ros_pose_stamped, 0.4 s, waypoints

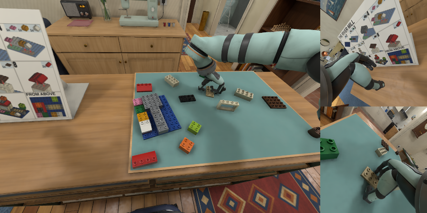R 585 -294 6, 0 0 -100, -41 -91 0, 27, tips 13 12 91, 13 67 91, 5 37 62. L 437 321 151, 0 0 -100, -77 -64 0, 44, tips 12 -11 104, 18 -67 105, 3 -67 105. Base. Head -9 32. Camera 250 -13 347, 63 -13 -77, -14 -99 5
right_pose: {position: {x: 0.5848, y: -0.2939, z: 0.0060}, orientation: {x: -0.978, y: 0.209, z: 0.000, w: 0.001}}
right_gripper: {position: 0.0269}
right_thumb: {thumb_x: 0.0131, thumb_y: 0.0120, thumb_z: 0.0907}
right_index: {index_x: 0.0131, index_y: 0.0665, index_z: 0.0911}
right_middle: {middle_x: 0.0050, middle_y: 0.0366, middle_z: 0.0624}
left_pose: {position: {x: 0.4369, y: 0.3207, z: 0.1514}, orientation: {x: 0.905, y: -0.425, z: 0.000, w: 0.001}}
left_gripper: {position: 0.0441}
left_thumb: {thumb_x: 0.0121, thumb_y: -0.0105, thumb_z: 0.1045}
left_index: {index_x: 0.0181, index_y: -0.0675, index_z: 0.1054}
left_middle: {middle_x: 0.0031, middle_y: -0.0671, middle_z: 0.1051}
base: {forward: 0.0000, left: 0.0000, turn_left: 0.000}
head: {pan: -0.149, tilt: 0.551}

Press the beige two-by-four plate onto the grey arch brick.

right_pose: {position: {x: 0.5841, y: -0.2941, z: 0.0039}, orientation: {x: -0.979, y: 0.204, z: -0.001, w: 0.001}}
right_gripper: {position: 0.0170}
right_thumb: {thumb_x: 0.0132, thumb_y: 0.0155, thumb_z: 0.0897}
right_index: {index_x: 0.0132, index_y: 0.0632, index_z: 0.0905}
right_middle: {middle_x: 0.0050, middle_y: 0.0366, middle_z: 0.0614}
left_pose: {position: {x: 0.4370, y: 0.3210, z: 0.1513}, orientation: {x: 0.905, y: -0.424, z: 0.003, w: 0.002}}
left_gripper: {position: 0.0442}
left_thumb: {thumb_x: 0.0121, thumb_y: -0.0106, thumb_z: 0.1045}
left_index: {index_x: 0.0181, index_y: -0.0676, index_z: 0.1054}
left_middle: {middle_x: 0.0031, middle_y: -0.0672, middle_z: 0.1050}
base: {forward: 0.0004, left: 0.0007, turn_left: 0.000}
